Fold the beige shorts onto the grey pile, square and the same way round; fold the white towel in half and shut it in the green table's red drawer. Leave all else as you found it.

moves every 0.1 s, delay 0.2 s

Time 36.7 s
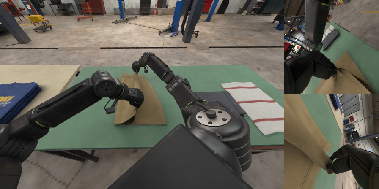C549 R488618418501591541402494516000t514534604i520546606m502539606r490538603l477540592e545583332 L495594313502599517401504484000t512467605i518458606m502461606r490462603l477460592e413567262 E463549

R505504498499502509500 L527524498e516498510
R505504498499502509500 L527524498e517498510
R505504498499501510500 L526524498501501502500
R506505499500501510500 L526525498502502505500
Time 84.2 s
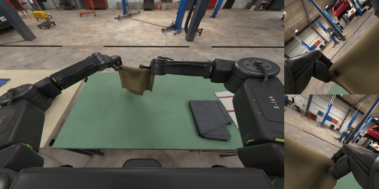C551 R510596377479592532524473593003t513523604i517538604m504538605r490538602l477540592e579548304 L461596391513592536469538413003t514474605i519458605m505459605r489460603l477461592e403565294 E500552

R478496530505503504500 L482495551507504499500
R479496527505503504500 L484496548507503499500
R483497522 L487495539506502499500
R487498516503502502500 L490497529505501500500
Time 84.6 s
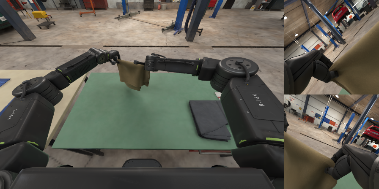C552 R503595387477590537528470591003t513523604i517538604m504538605r490538602l477540592e569550307 L456595408517590540465544417003t514474605i519458605m505459605r489460603l477461592e413562301 E500552

R493498510 L495499516503501500500
R497498504 L498500507
hold
hold
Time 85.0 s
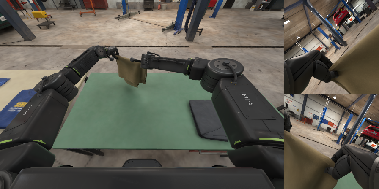C552 R499595392476589539530468590003t513523604i517538604m504539605r490538602l477540592e564551308 L453595416518588543464547419003t515474605i519458605m505459605r489460603l477461592e424563305 E500552

L501498497501499500500
hold
hold
hold
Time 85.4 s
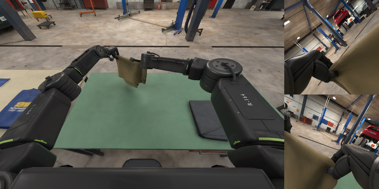C551 R499595392476589540530468590003t513523604i518538604m504539605r490538602l477540592e563551308 L453595416518588544464547419003t515474605i519458605m505459605r489460603l477461592e425563305 E500552

hold
hold
hold
hold
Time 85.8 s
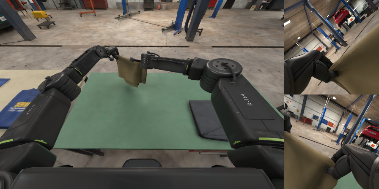C552 R499595392476589540530468590003t513523604i518538604m504539605r490538602l477540592e563551308 L453595416518588544464547419003t515474605i519458605m505459605r489460603l477461592e425563305 E500552

hold
hold
hold
B500500499
B501500494
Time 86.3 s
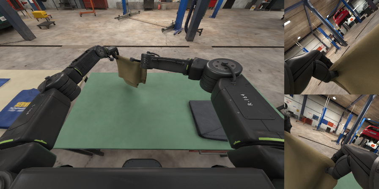C552 R499595392476589540530468590003t513523604i518538604m504539605r490538602l477540592e563551308 L453595416518588544464547419003t515474605i519458605m505459605r489460603l477461592e425563305 E500552

B501500486
B502500476
B503500467
B504499459
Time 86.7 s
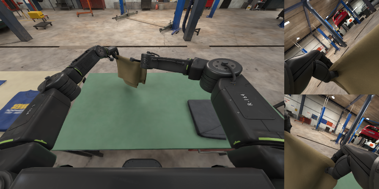C551 R499595392477589540530468590003t513523604i518538604m504539605r490538602l477540592e564551308 L453595416518588544464547419002t515474605i519458605m505459605r489460603l477461592e425563305 E500552

B504499451
B505499443
B506500436
B507499431
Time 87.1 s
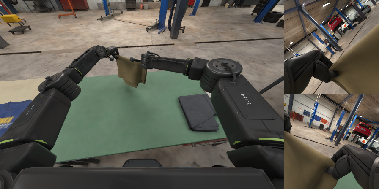C552 R499595392476589540530468590003t513523604i518538604m504539605r490538602l477540592e564551308 L453595416518588544464547419002t515474605i519458605m505459605r489460603l477461592e425563305 E500552

B507499426
B507499422
L502498496 B507499419
B507499417
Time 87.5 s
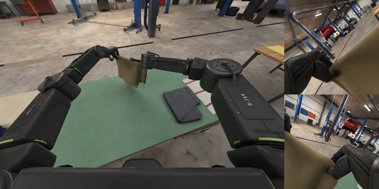C552 R499595392476589540530468590003t513523604i518538604m504539605r490538602l477540592e564551308 L453595416518588544464547419002t516474605i519458605m505459605r489460603l477461592e425563305 E500552

B507499416
B508499416
B508499417
B507499419
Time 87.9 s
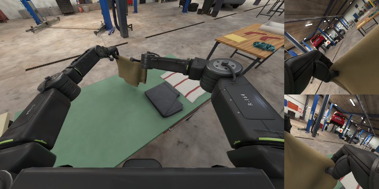C551 R499595392476589540530468590003t513523604i518539604m504539605r490538602l477540592e564551308 L453595416518588544464547419002t516474605i519458605m505459605r489460603l477461592e425563305 E500552

B507499423
B507499427
Lt502461478 B506499432
B505499438
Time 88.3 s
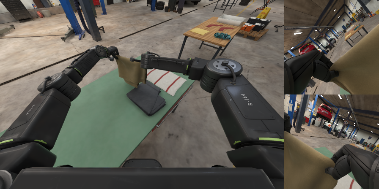C552 R499595392476589540530468590003t513523604i518539604m504539606r490538602l477540592e563551308 L453595416518588544464547419002t517473605i519458605m505459605r489460602l477461592e424563305 E500552

B505499446
B505499453
B504500461
B502500470
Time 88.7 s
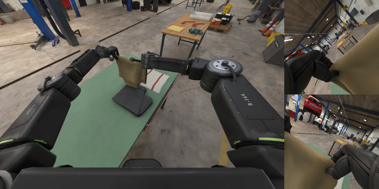C552 R499595392476589540530468590003t512523603i518539604m504539606r490538602l477540592e563551308 L453595416517588544464547419002t517473605i519458605m505460605r489461602l477461592e424563305 E500552

B501500479
B501500488
hold
hold
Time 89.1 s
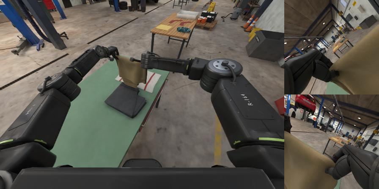C552 R499595392476589540530468590003t512523603i518539604m504539606r490538602l477540592e563551308 L453595416517588544464547419002t517473605i519458605m505460605r489461602l477461592e424563304 E500552

hold
hold
hold
hold
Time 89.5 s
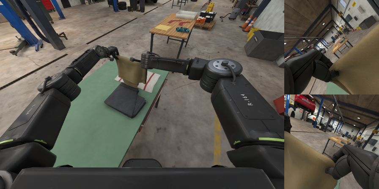C552 R499595392476589540530468590003t512523603i518539604m504539606r490538602l477540592e564551308 L453595416518588544464547419002t517473605i519458605m505460605r489461602l477461592e425563305 E500552

hold
hold
hold
hold
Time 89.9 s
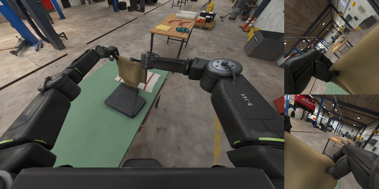C551 R499595392476589540530468590003t512523603i518539604m504539606r490538602l477540592e563551308 L453595416518588544464547419002t517473605i519458605m505460605r489461602l477461592e425563305 E500552

hold
R501499498500500499500 L502499496
R502499498499501497500 L503499496
R503500498499502495500 L504499496499500500500
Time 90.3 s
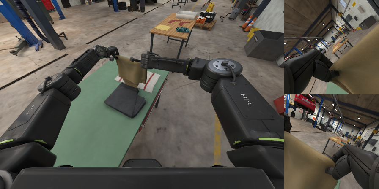C552 R499595392476589540530468590003t512523603i518539604m504539606r490538602l477540592e563551308 L453595416518588544464547419002t517473605i519458605m505460605r489461602l477461592e425563305 E500552

R504500497498503493500 L505499495
R505500497498504492500 L505500495499501500500
R506500497497505490500 L506500495
R506501497497505489500 L507500495499501500500
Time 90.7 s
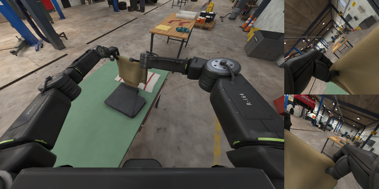C552 R500595392483591539530467590003t512523603i518538604m504539606r490538602l477540592e561550308 L454595416518589543464547419002t517473605i519458605m505460605r489461602l477461592e425563305 E500552

R506501497497505488500 L507500495
R506501497497505488500 L507500494498501500500
R505501497497505489500 L507500494
R506501497497505489500 L507500494
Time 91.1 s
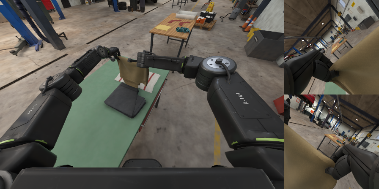C552 R502596392496593536531467589003t512523603i518538604m504539606r490538602l477540592e557549309 L456596416518589542463546419002t517473605i519458605m505460605r489461602l477461592e426563305 E500552

R505500497497505490500 L506500495499501500500
R505500497498504492500 L505500496
R503500497499503494500 L504499496
hold
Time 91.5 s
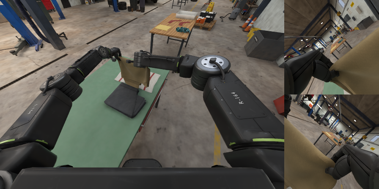C552 R504597391508594533532466589003t512523603i518538604m504539606r490538602l477540592e553549309 L457597415519590540462544419002t517473605i519458605m505460605r489461602l477461592e426563305 E500552

R502499498
L502498496
hold
hold
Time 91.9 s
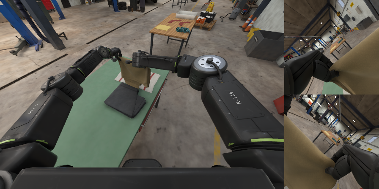C552 R505597391511594533532465588003t512523603i518538604m504539606r490538602l477540592e552549309 L458597415519590540462544419002t517473605i519458605m505460605r489461602l477461592e427563306 E500552

hold
L501498496
hold
R502498497
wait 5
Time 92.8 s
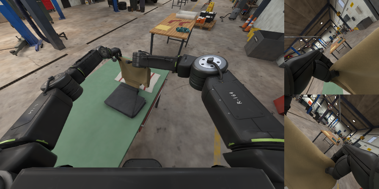C552 R505597391512594533532465588003t512523603i518538604m504539606r490538602l477540592e552549309 L458597415519590540462544419002t517473605i519458605m505460605r489461602l477461592e426563305 E500552

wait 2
B503498500
B512494500
B523489500
R504502502499500500500 L504501501499500501500 B530485500
B529485500
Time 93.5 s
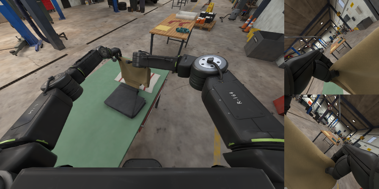C551 R505596392512594533532465588003t512523603i518538604m504539606r490538602l477540592e554549313 L458596416519589541462545419002t517473605i519458605m505460605r489461602l477461592e429564309 E500552

B521489500
B510495500
L496492488
R496493491
